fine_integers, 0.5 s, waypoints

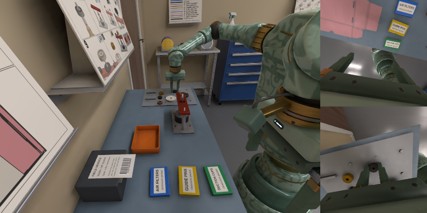R 452 -413 20, 1 0 -100, -100 2 -1, 25. L 346 272 188, 0 0 -100, 0 -100 0, 110. Base. Camera 531 438 434, 2 -85 -53, -100 1 -4
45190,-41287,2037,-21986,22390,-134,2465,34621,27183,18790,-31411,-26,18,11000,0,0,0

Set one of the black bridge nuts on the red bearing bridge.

45147,-39969,6401,-23446,20823,-140,1534,34627,27187,18786,-31411,-26,12,11000,3,6,0
